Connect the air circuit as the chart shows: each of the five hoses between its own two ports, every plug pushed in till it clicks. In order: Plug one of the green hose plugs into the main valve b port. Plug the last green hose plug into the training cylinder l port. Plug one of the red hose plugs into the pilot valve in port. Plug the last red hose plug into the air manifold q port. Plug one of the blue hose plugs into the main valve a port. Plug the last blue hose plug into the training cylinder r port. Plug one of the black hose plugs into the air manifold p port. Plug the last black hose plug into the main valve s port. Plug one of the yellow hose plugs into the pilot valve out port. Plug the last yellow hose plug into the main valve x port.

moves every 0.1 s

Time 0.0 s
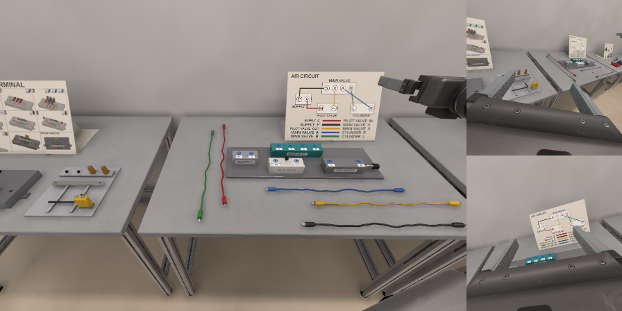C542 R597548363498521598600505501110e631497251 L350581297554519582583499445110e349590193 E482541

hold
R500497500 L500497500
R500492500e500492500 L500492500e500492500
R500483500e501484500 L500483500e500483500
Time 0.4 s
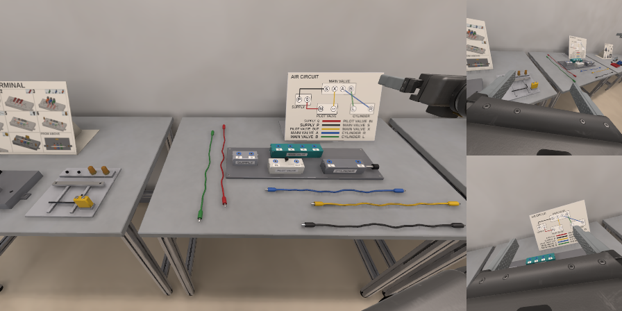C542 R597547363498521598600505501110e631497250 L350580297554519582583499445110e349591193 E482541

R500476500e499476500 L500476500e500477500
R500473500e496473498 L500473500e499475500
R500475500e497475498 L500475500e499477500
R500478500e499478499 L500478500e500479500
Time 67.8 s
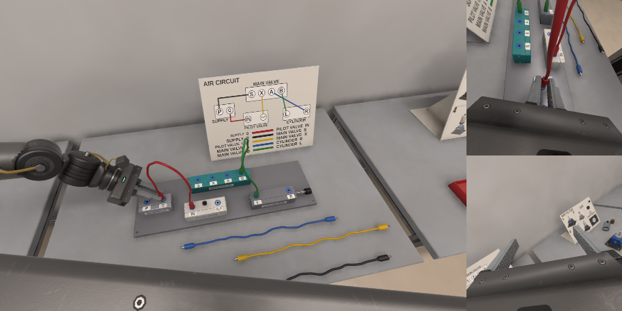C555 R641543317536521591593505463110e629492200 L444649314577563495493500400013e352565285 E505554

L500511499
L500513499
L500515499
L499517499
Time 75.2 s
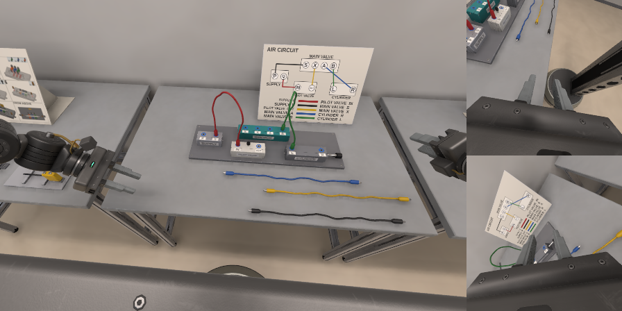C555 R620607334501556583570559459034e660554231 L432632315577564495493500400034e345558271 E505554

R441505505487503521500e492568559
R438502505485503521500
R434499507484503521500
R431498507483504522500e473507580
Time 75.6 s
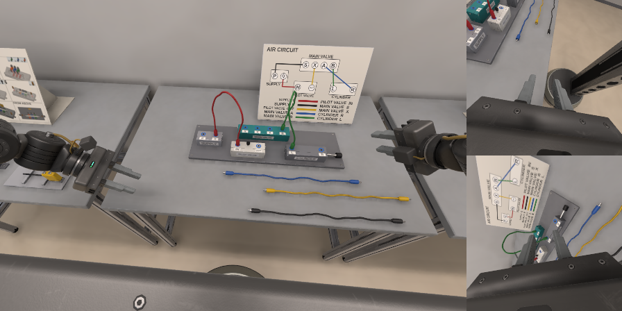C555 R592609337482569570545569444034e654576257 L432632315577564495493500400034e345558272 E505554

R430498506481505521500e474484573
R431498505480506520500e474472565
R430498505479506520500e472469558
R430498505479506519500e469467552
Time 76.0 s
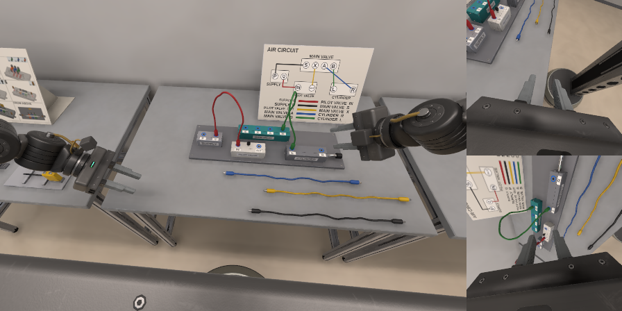C555 R564608339466578553521561424034e643568284 L432632315577564495493500400034e345558272 E505554

R431500506478506518500e465477548
R431503506478507517500e460492545
R432510506477507516500e457507541
R433517506476507515500
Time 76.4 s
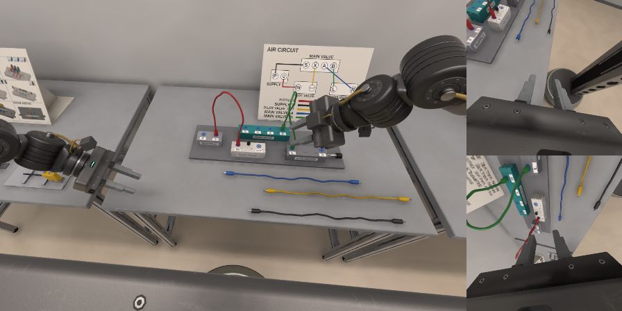C555 R537610341452582532502537407034e627563303 L432632315577564495493500400034e346558271 E505554

R438528505477506513500
R443538505480505511500
R451548505484504508500
R460554504488504506500e465546506
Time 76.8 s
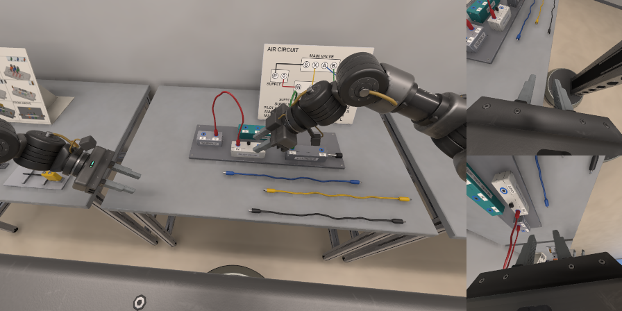C555 R513623343441580512491509401034e610575312 L432631315577564495493500400034e346558271 E505554

R469554502492503504500
R478550501496502502500
R485543501
R490534501
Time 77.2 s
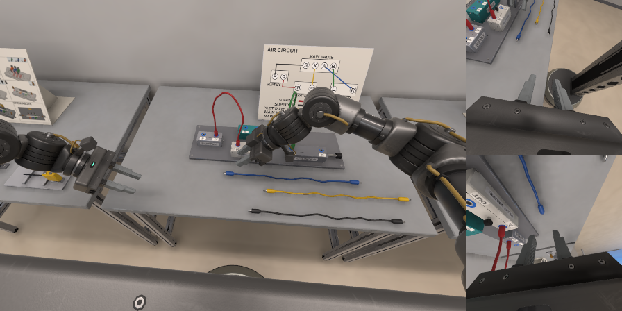C555 R503644344439579507489500401034e600590312 L432632315577564495493500400034e346558271 E505554

R495523501
R498511500
R500503500500500500500
hold
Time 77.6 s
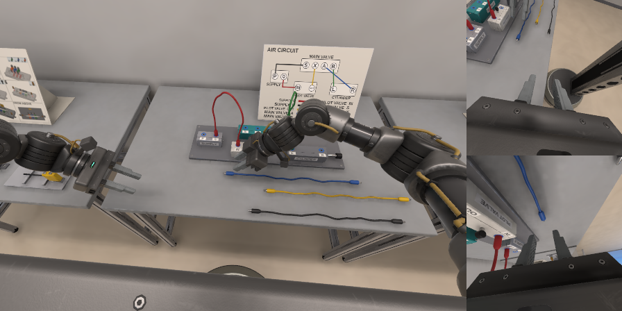C555 R501649344439579507488500401034e598594311 L432632315577564495493500400034e346558271 E505554

hold
hold
R498508501500499500500
R495517501
R492525500500498500500
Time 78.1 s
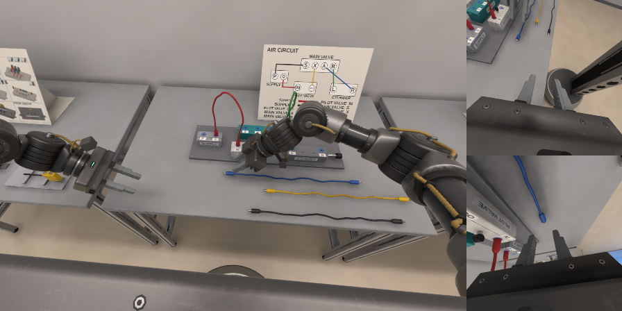C555 R501652345439579507489500401034e597595311 L432632315577564495493500400034e345558272 E505554

R490528501500497500500
R491528501
R492524501
R494518500501500500500
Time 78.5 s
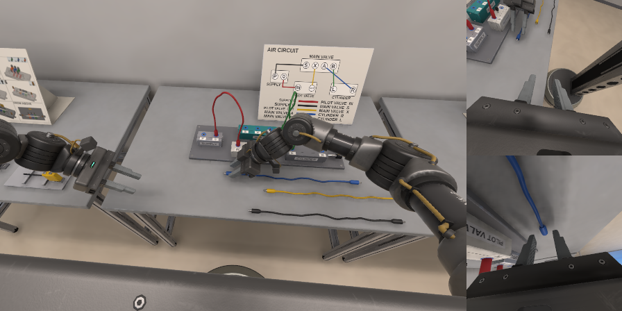C555 R497663345439579504492500400034e592600310 L432632315577564495493500400034e346558271 E505554

R496514500
R498508500
R499502500
hold
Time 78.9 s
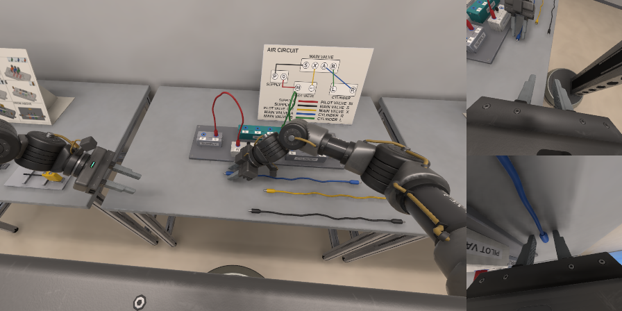C555 R496667345439579505492500400034e590602310 L432632315577564495493500400034e345558272 E505554

R500500500500500500466
hold
hold
hold
hold
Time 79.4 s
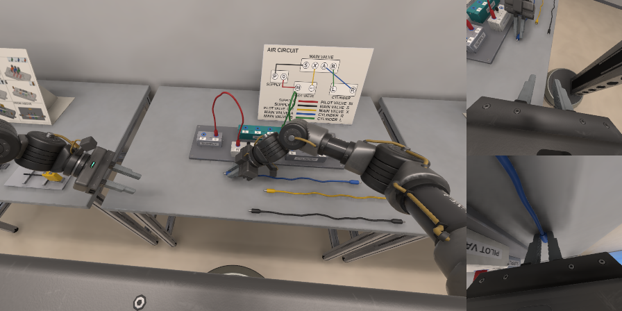C555 R496667345439579505492500400014e590602310 L432632315577564495493500400034e346558272 E505554

hold
hold
hold
R501488501
R502475502
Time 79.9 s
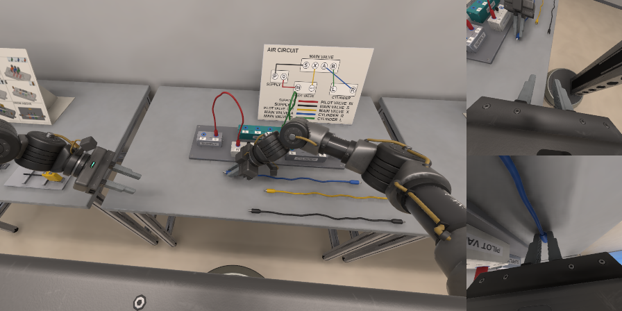C555 R496664345439579505492501400013e590602310 L432632315577564495493500400034e346558271 E505554

R504461503504497499500
R506455504510494496500
R509455506520489492500e509465514
R510461507527485487500
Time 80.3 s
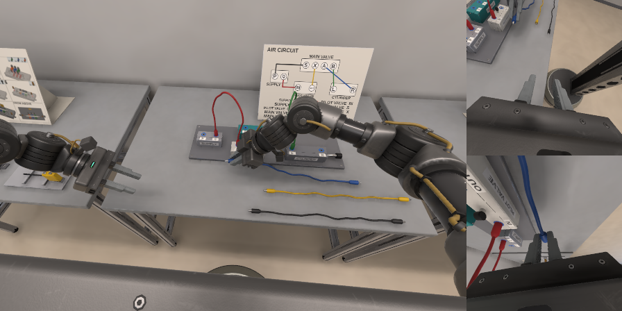C555 R499647347444581514503520402013e594591314 L432632315577564495493500400034e345558272 E505554

R511467508531482484500
R513471510531481481500
R517476513529481479500
R520479515528481477500
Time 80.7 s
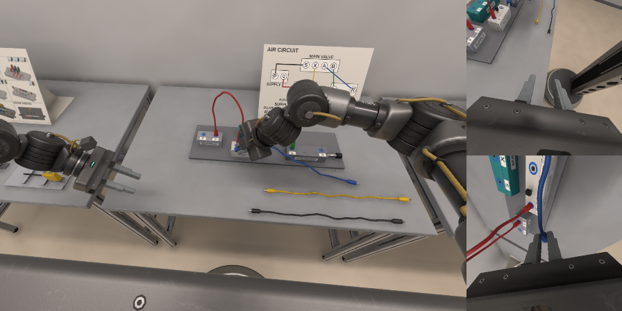C555 R505636352459583537537552423014e594578319 L432632315577564495493500400034e346558272 E505554

R523484518527481475500
R525489520526481473500
R526494521524482471500
R527497522522483469500
